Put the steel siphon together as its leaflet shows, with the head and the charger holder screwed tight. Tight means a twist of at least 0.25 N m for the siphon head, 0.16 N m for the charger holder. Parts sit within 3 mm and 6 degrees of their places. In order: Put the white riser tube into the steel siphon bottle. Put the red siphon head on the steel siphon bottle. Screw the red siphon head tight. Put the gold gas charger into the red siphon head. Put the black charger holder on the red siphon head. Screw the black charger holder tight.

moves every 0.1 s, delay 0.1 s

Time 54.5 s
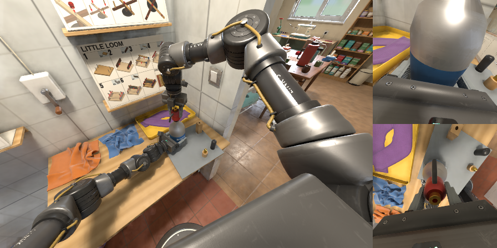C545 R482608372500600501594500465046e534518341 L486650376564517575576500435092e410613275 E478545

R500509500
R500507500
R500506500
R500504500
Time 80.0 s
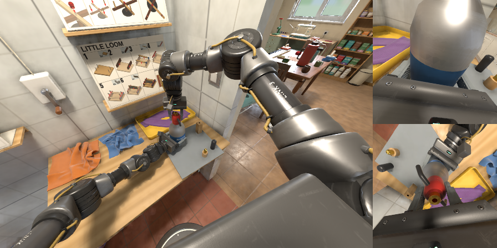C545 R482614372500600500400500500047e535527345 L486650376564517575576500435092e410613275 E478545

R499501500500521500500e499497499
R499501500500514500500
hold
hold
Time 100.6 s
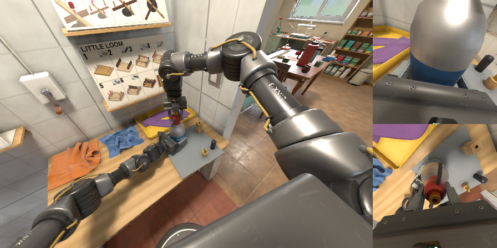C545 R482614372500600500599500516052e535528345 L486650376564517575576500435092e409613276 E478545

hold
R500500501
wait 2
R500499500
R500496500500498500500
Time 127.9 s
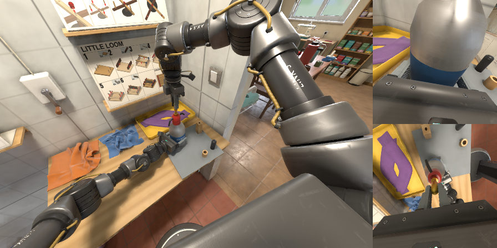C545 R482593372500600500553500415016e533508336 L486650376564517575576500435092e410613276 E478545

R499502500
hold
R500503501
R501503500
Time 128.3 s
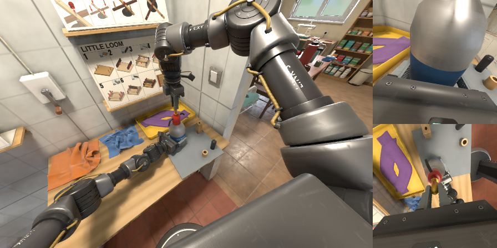C545 R482593372500600500553500415016e532508337 L486650376564517575576500435092e410613276 E478545

R501503500
hold
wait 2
R500502500
R500503500
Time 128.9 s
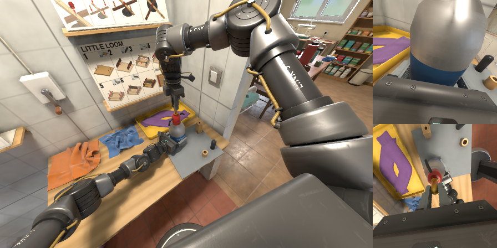C545 R482594372500600500553500415016e533508337 L486650376564517575576500435092e410613276 E478545

R500504500
R500503500
R500503500
R500503501
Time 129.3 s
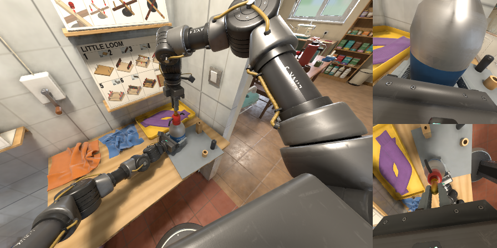C545 R482595372500600500553500415016e533509337 L486650376564517575576500435092e410613276 E478545

R500503501
R500503500
hold
hold
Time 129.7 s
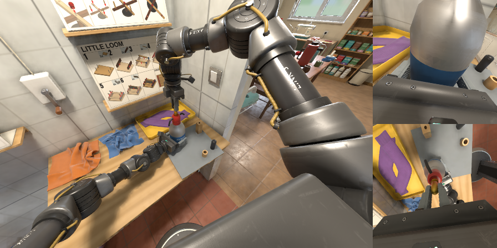C545 R482596372500600500552500415016e533510338 L486650377564517575576500435092e410613276 E478545

R500504500
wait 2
R500502500
R500501500499500500529
hold
R500500500
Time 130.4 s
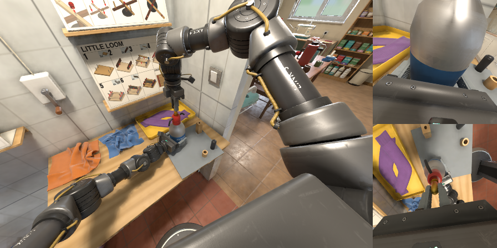C545 R482596372500600500552500415031e533510337 L486650376564517575576500435092e410613276 E478545

hold
hold
hold
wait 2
R499495501
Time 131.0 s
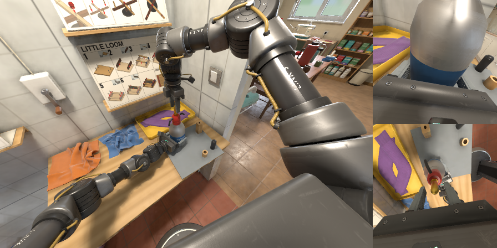C545 R482596372500600500552500415045e533509337 L486650376564517575576500435092e410613276 E478545

R499488501
R500480501
R502475500
R512474497
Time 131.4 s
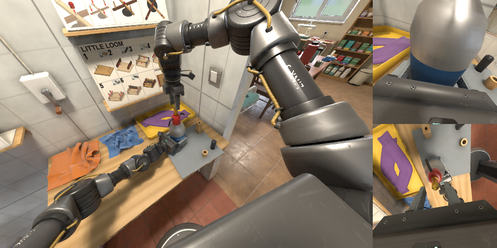C545 R482591372500600500552500415045e532507336 L486650376564517575576500435092e410613276 E478545

R524476494
R536485492500500500500
R542494492
R542503492
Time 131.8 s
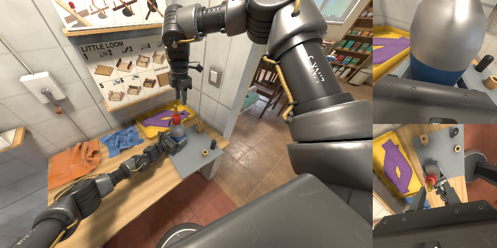C545 R492583369500600500552500415045e541501334 L486650376564517575576500435092e410613276 E478545

R540509491
R539513491
R539517491
R538520492
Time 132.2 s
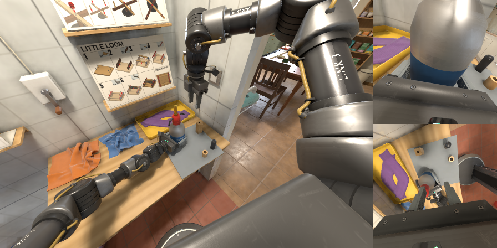C545 R509587366500600500552500415045e562501335 L486650376564517575576500435092e410613276 E478545

R536523493
R534525493
R532528493
R529530494
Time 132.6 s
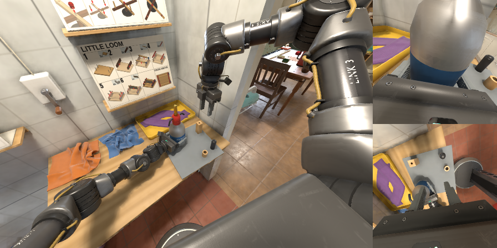C545 R521595363500600500553500415045e572505336 L486650376564517575576500435092e410613275 E478545

R526532495e526526506
R522535495e524532508
R520538495e520531507
R517541497e515530507
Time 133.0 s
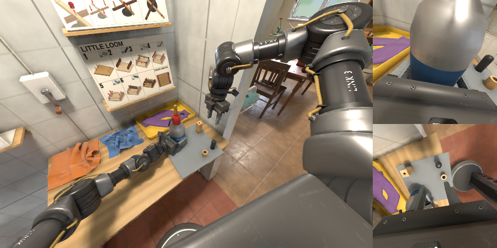C545 R531610361500600500553500415045e584517339 L486650376564517575576500435092e409613275 E478545

R515542498e515533507
R511542499e510534508
R508541498
R504537498
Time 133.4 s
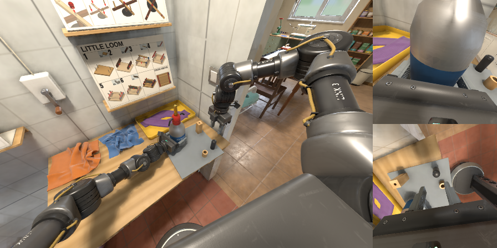C545 R536626360500600500552500415045e587529341 L486650376564517575576500435092e409613275 E478545

R502533498e501525505
R501528499e503525504
R501524500e503522503
R501518501
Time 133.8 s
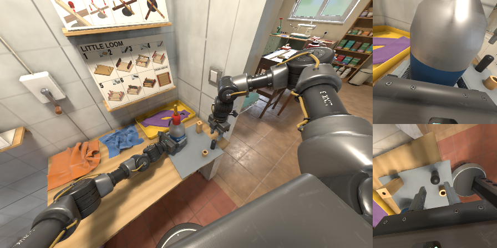C545 R537637359500600500553500415045e588538343 L486650376564517575576500435092e409613275 E478545

R500513500
R499507500
hold
hold
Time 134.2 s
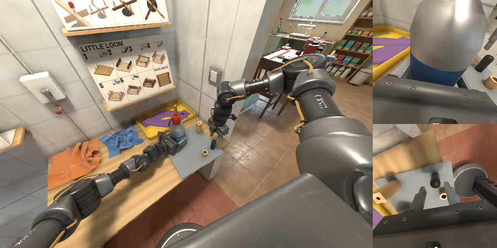C545 R537641360500600500553500415045e587541344 L486650376564517575576500435092e410613276 E478545

hold
R500504499
R501509498
R501515498
R500519499
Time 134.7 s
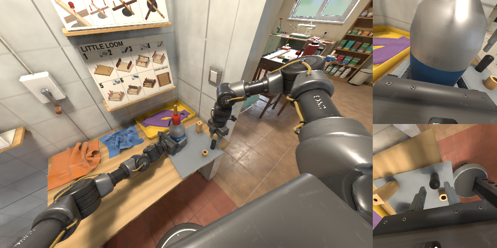C545 R537644359500600500553500415045e587543344 L486650376564517575576500435092e409613276 E478545

R500522499
R500522500
R500519499
R499515499
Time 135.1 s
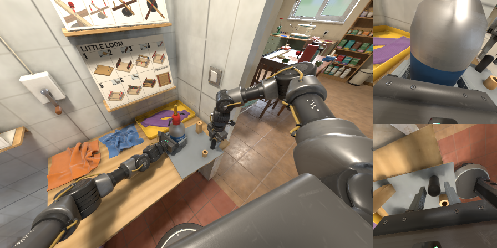C545 R537652359500600500552500415045e586548345 L486650376564517575576500435092e409613275 E478545

R500510499
R500506500
hold
hold
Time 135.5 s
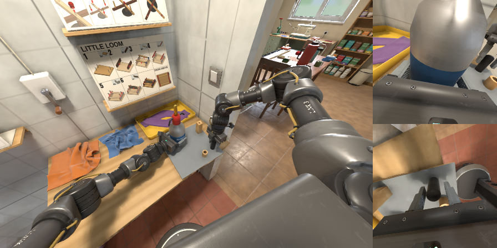C545 R537655358500600500553500415045e585550345 L486650376564517575576500435092e409613276 E478545

hold
R500500500500500500494
hold
hold
R500500501500500500494
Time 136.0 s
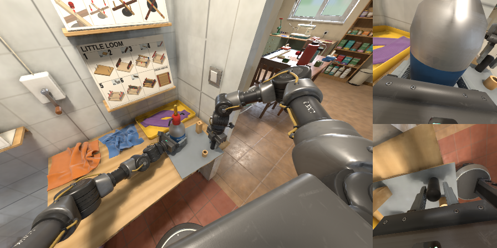C545 R537655358500600500553500415039e585550345 L486650376564517575576500435092e409613276 E478545

hold
R500500500500500500494
hold
R500501500500500500494
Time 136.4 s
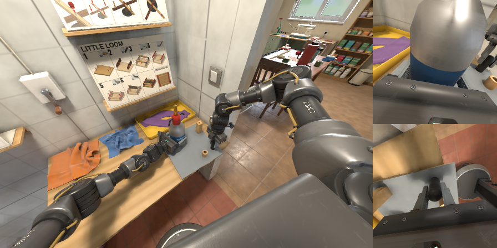C545 R537655359500600500553500415029e585550345 L486650376564517575576500435092e409613276 E478545

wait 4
R500495500
R500488500
R500480501
R500475501
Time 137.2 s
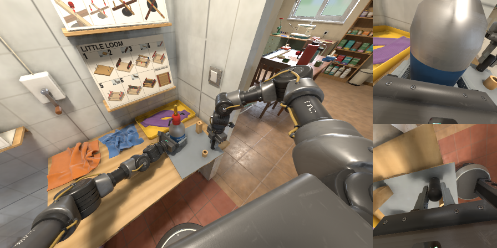C545 R537652358500600500553500415029e586548345 L486650376564517575576500435092e409613275 E478545

R499467502
R498463501e505475496
R498460502e505472495
R498459501
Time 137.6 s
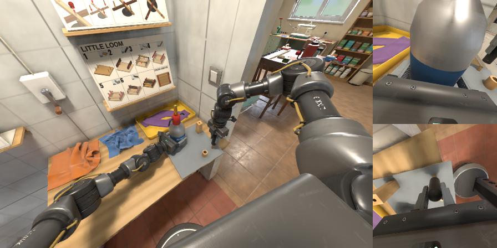C545 R537639359500600500553500415029e588539343 L486650376564517575576500435092e410613276 E478545

R496458502
R494459502500499500500
R493460502500497500500
R493461501500496500500
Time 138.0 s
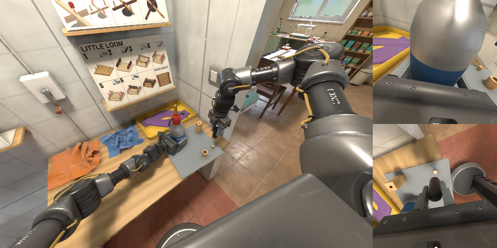C545 R535623360500600501553501415029e589530341 L486650376564517575576500435092e410613276 E478545

R491461502499495500500
R488462502499494500500e489469494
R486462503500493500500e484464493
R484462504500492500500e483467493
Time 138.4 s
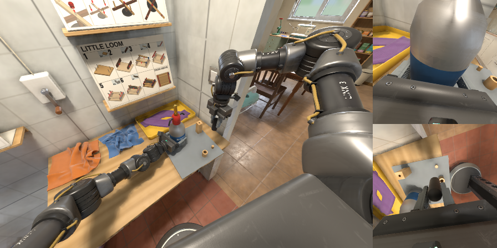C545 R532610360499600500558500419029e587522340 L486650376564517575576500435092e409613276 E478545

R483463505500492500500e483474494
R481464506500491500500e480472493
R480466506500491500500e476469491
R477467506500490500500e474471491
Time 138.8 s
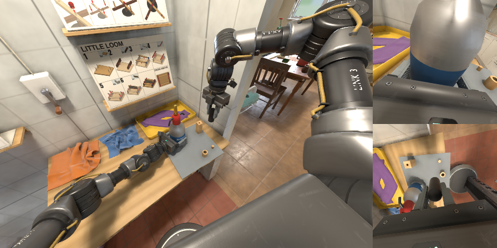C545 R525594362499600500568501427029e578507336 L486650376564517575576500435092e409613275 E478545

R474470506500490500500
R470473508500490500500
R468477509500491500500
R466480509500491500500
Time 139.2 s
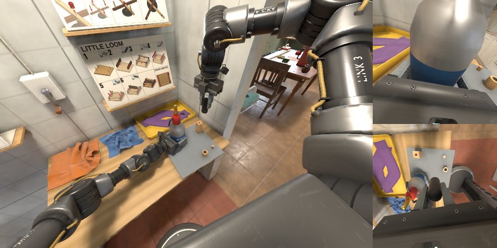C545 R515582364499600500577500436029e566500334 L486650376564517575576500435092e410613276 E478545

R463482508500491500500e458485493
R462485508500492500500e455485491
R461490508500493500500
R461494509500493500500
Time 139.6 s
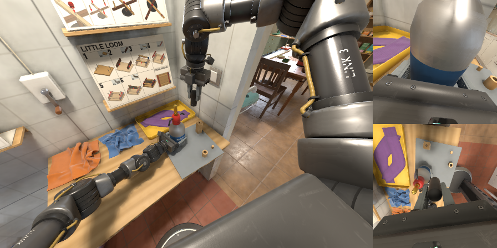C545 R501576367500600500583500445029e550495331 L486650376564517575576500435092e410613276 E478545

R464499509500494500500
R468501509501495500500
R473505507
R479508506500498500500
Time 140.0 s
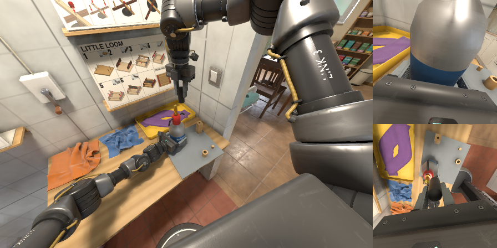C545 R487575370500600500587500451029e536497330 L486650376564517575576500435092e410613276 E478545

R486509504
R492509503
R496505502501500501500
hold
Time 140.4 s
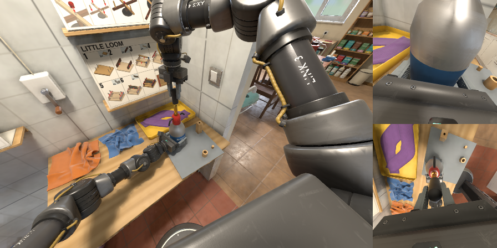C545 R482578372500600500588500452029e531500331 L486650376564517575576500435092e410613275 E478545

hold
hold
hold
R501502500
R502504500
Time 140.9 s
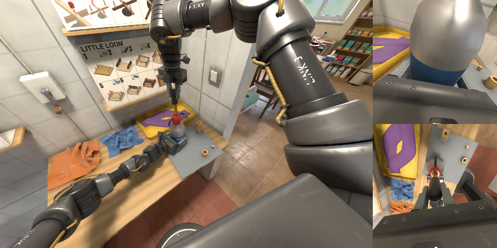C545 R482579372499600500588501453029e532500331 L486650376564517575576500435092e410613276 E478545

R502507500
R501509501
R500510501
R500510501
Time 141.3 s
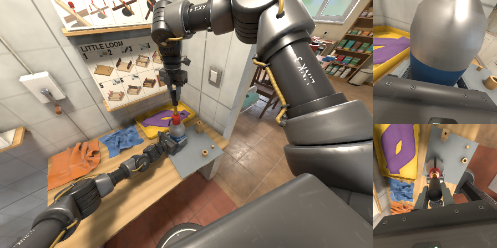C545 R483581372499600500588501452029e532501332 L486650376564517575576500435092e409613276 E478545

R500511501
R500512500
R499514500
R499514500
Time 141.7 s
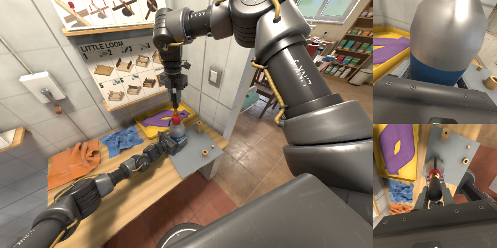C545 R483586372499600500588501452029e533504334 L486650376564517575576500435092e409613276 E478545

R500514500
R500513500
R500513500
R500511501
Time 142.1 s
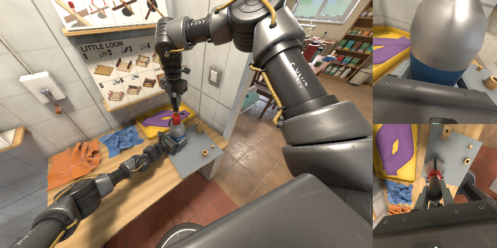C545 R483590372500600500588501453029e533506335 L486650376564517575576500435092e410613275 E478545

R500508500
R500505500
R500503500
hold
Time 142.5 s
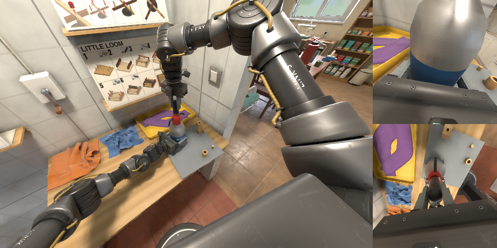C545 R482594372499600500588501452029e533508337 L486650376564517575576500435092e410613275 E478545

hold
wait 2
R499501500
hold
R500502500
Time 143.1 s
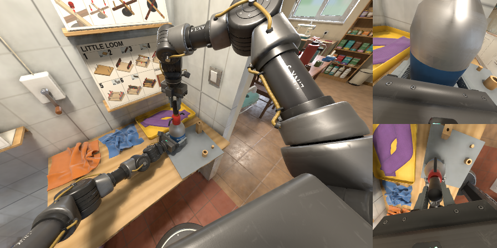C545 R482594372499600500588501452029e533508337 L486650376564517575576500435092e410613276 E478545

R500502500
R500503500
R500503500
R500503500
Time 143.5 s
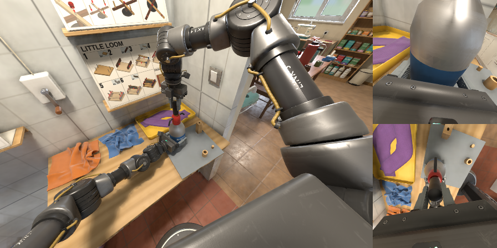C545 R482595372499600500588501453029e533509337 L486650376564517575576500435092e410613276 E478545

R500502500
hold
hold
hold
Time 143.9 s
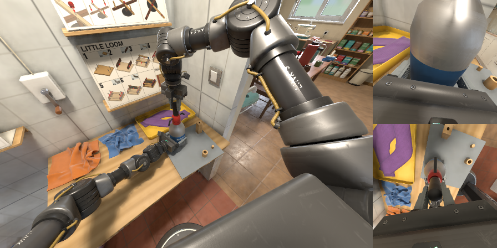C545 R482596372500600500588500453029e533509337 L486650377564517575576500435092e410613276 E478545

R500501500
R500502500
hold
R501503501
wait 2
R500503501500508500500
R500503501500516500500
R500503501500521500500
R501503501499521500500
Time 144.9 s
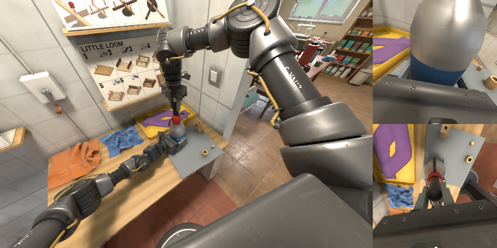C545 R482596372500600500583500445029e533510338 L486650377564517575576500435092e410613276 E478545

R501503501500521500500
R501503500500522500500
R501503500500522500500
R500503500499522500500
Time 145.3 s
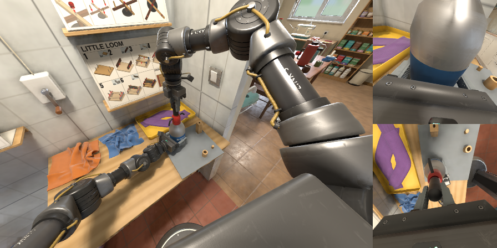C545 R482596372500600500562501422029e534512339 L486650377564517575576500435092e410613276 E478545

R500503500499522500500
R500503500500522500500
R501503500500522500500
R501503500499522500500
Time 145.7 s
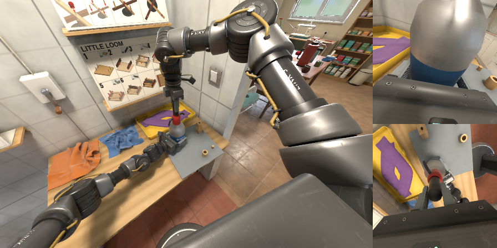C545 R482596372500600500537501407029e534513340 L486650376564517575576500435092e410613276 E478545

R501503500499522500500e500500500
R501503500500522500500
R501503500500521500500
R501503500499521500500
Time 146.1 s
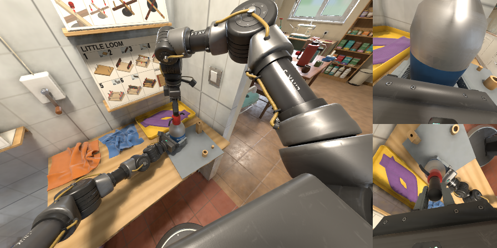C545 R482596372500600501510501400029e535513340 L486650377564517575576500435092e410613276 E478545

R501503500499522500500e501502501
R501503500500522500500e500497499
R501503500500522500500
R501503500499522500500
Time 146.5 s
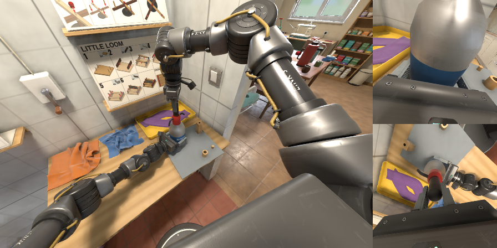C545 R482596372500600501482500402029e534513340 L486650376564517575576500435092e410613276 E478545

R501503500499522500500
R500503500500522500500
R500503500500521500500e500500500
R500503500500522500500
